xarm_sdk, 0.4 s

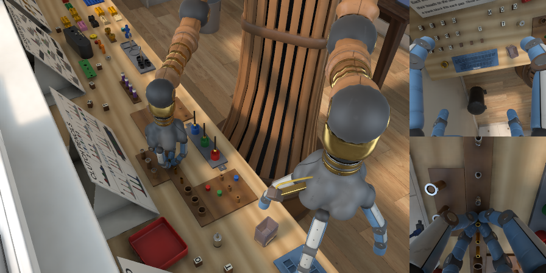R 602 -147 31, 0 0 -100, -19 98 0, 8, tips 0 -13 179, 15 0 179, 0 15 180, -14 0 179. L 849 359 361, 0 0 -100, 0 -100 0, 195, tips 0 110 179, 110 0 179, 0 -110 179, -110 0 179. Camera 1302 361 1020, -61 -33 -72, -45 89 -2
right.set_servo_cartesian([601.9, -147.1, 31.2, -180.0, 0.0, -168.8])
right.set_gripper_position(34)
right.move_thumb(0.0, -12.8, 179.5)
right.move_index(14.7, 0.3, 179.2)
right.move_middle(0.1, 14.5, 179.7)
right.move_ring(-14.5, 0.1, 179.5)
left.set_servo_cartesian([848.5, 359.0, 360.5, -180.0, 0.1, 0.0])
left.set_gripper_position(850)
left.move_thumb(0.0, 109.8, 178.8)
left.move_index(109.8, 0.0, 178.8)
left.move_middle(0.0, -109.8, 178.8)
left.move_ring(-109.8, 0.0, 178.8)

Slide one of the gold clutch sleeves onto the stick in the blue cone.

right.set_servo_cartesian([601.0, -146.8, 48.5, -180.0, 0.0, -168.8])
right.set_gripper_position(0)
right.move_thumb(0.0, -5.5, 176.4)
right.move_index(6.3, 0.4, 175.9)
right.move_middle(0.1, 4.8, 175.0)
right.move_ring(-5.9, 0.1, 175.2)
left.set_servo_cartesian([848.8, 359.1, 360.4, -179.9, 0.1, 0.0])
